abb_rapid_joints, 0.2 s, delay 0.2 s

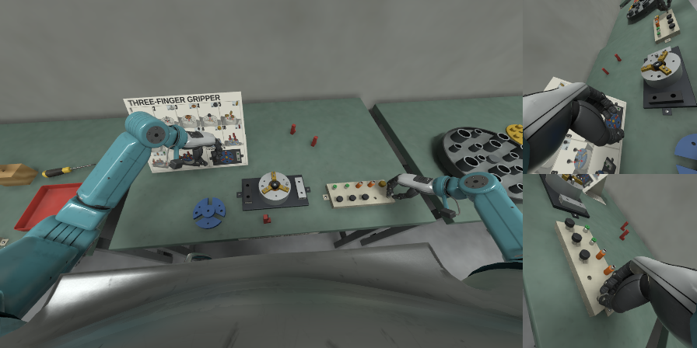R joints -13 48 17 78 84 -60 -62, 338 -521 54, 0 0 -100, 86 50 0, 2, tips 16 38 124, 24 54 126, 7 55 126. L joints 32 31 -34 104 50 -74 -11, 466 139 174, 0 0 -100, -65 76 0, 30, tips 15 -24 124, 24 -69 126, 6 -69 126. Torso joints 459. Base. Camera 96 -5 651, 53 -4 -85, -8 -100 0
T_ROB_R: MoveAbsJ [-12.7,48.2,17.1,78.0,83.6,-59.7,-62.3], vmax, fine, tool0;
T_ROB_R: g_MoveTo 2.1;
T_ROB_R: Set_thumb [15.6,37.6,124.3];
T_ROB_R: Set_index [23.7,54.4,125.9];
T_ROB_R: Set_middle [6.9,55.0,125.7];
T_ROB_L: MoveAbsJ [32.3,30.7,-33.6,104.4,50.1,-74.2,-10.6], vmax, fine, tool0;
T_ROB_L: g_MoveTo 30.1;
T_ROB_L: Set_thumb [15.4,-24.0,124.4];
T_ROB_L: Set_index [24.3,-69.3,125.5];
T_ROB_L: Set_middle [6.0,-68.9,125.7];
Set_torso [458.5];
Set_base [0.0,0.0,0.0];

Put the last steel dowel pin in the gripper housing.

T_ROB_R: MoveAbsJ [-13.6,48.9,18.0,79.6,83.7,-60.2,-60.9], vmax, fine, tool0;
T_ROB_R: g_MoveTo 0.0;
T_ROB_R: Set_thumb [15.5,41.7,123.1];
T_ROB_R: Set_index [23.1,52.1,125.2];
T_ROB_R: Set_middle [6.7,53.3,124.0];
T_ROB_L: g_MoveTo 29.8;
T_ROB_L: Set_thumb [15.6,-23.9,124.4];
T_ROB_L: Set_middle [5.9,-69.0,125.6];
